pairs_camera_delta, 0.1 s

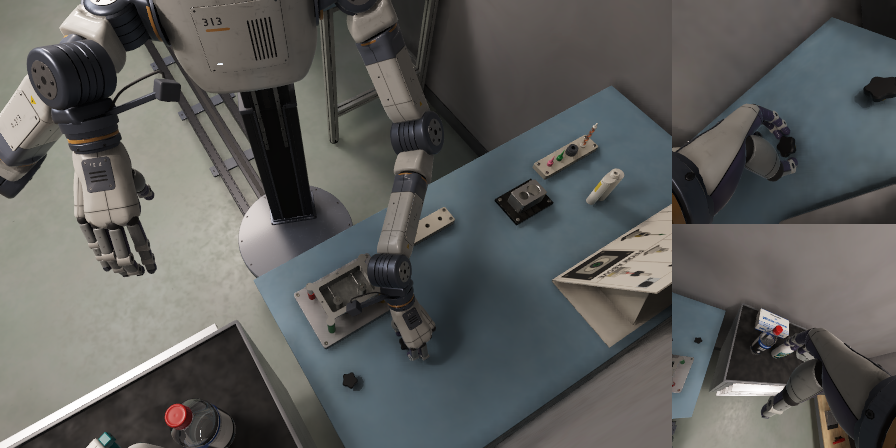R -266 7 695, 4 47 88, 15 87 -47, 96, tips 15 -12 123, 21 106 124, 4 106 125, -13 107 122, -28 104 102. L 161 272 1134, 4 47 88, -54 -73 42, 39, tips 15 -20 124, 23 -74 125, 6 -74 125, -10 -40 66, -21 -39 60. Base. Camera 1156, -4 -47 -88

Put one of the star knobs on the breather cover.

R: position x=+0 y=+0 z=+0 | L: position x=+0 y=+0 z=+0 grip=-6 thumb thumb_x=+0 thumb_y=-2 thumb_z=+0 index index_x=+0 index_y=+2 index_z=+0 middle middle_x=+0 middle_y=+3 middle_z=+0 ring ring_x=+0 ring_y=-1 ring_z=+0 little little_x=+1 little_y=+0 little_z=+0 | base forward=+0 left=+0 turn_left=+0.0
